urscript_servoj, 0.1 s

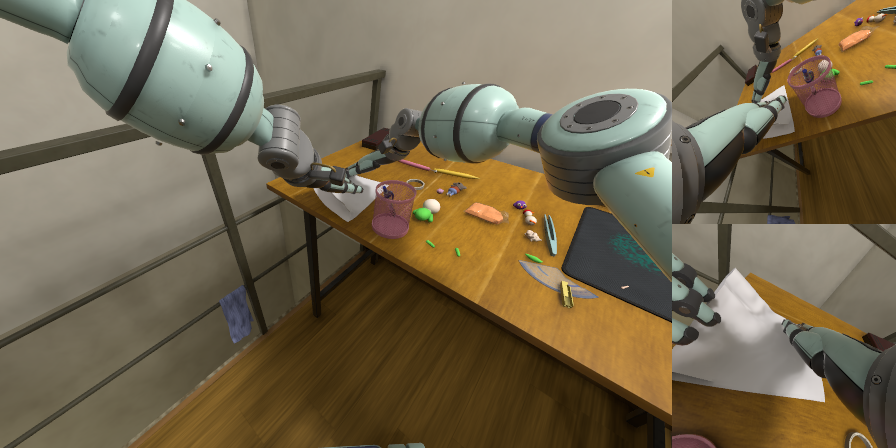R joints 103 15 -127 47 -42 45 163, 730 -113 741, -14 3 -99, 81 57 -10, 30, tips 55 104 74, 27 143 97, 4 154 102, -18 145 97. L joints 136 8 -141 104 89 -24 70, 555 -7 800, 0 0 -100, -89 45 0, 30, tips 55 -104 74, 27 -144 97, 5 -153 102, -18 -145 97. Torso joints 166. Camera 130 -3 1124, 78 -3 -62, -4 -100 0
servoj([1.7933, 0.2553, -2.2194, 0.8185, -0.7416, 0.7921, 2.8487]) # right
rq_move(177) # right
set_thumb([0.055, 0.104, 0.074]) # right
set_index([0.027, 0.143, 0.097]) # right
set_middle([0.004, 0.154, 0.102]) # right
set_ring([-0.018, 0.145, 0.097]) # right
servoj([2.3655, 0.1324, -2.4608, 1.8180, 1.5491, -0.4141, 1.2295]) # left
rq_move(176) # left
set_thumb([0.055, -0.104, 0.074]) # left
set_index([0.027, -0.144, 0.097]) # left
set_middle([0.005, -0.153, 0.102]) # left
set_ring([-0.018, -0.145, 0.097]) # left
set_torso([0.166])

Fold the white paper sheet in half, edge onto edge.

servoj([1.7675, 0.2218, -2.2275, 0.7551, -0.7351, 0.8629, 2.8415]) # right
rq_move(215) # right
set_thumb([0.056, 0.104, 0.074]) # right
set_middle([0.001, 0.136, 0.118]) # right
servoj([2.3458, 0.1405, -2.4511, 1.8131, 1.5266, -0.4254, 1.2373]) # left
